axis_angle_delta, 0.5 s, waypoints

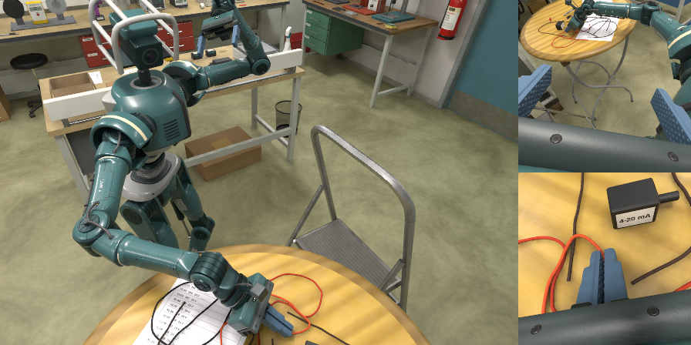R 629 -571 277, 79 -6 -61, -7 -100 1, 3. L 263 67 615, 19 -89 -41, -94 -4 -34, 110. Camera 649 -896 974, -19 74 -64, 97 26 1

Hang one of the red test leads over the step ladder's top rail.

right position: 5.4 8.6 3.9; rotation: 0.16 -0.66 0.73 1.7; gripper: 0.0
left position: 0.0 0.0 0.0
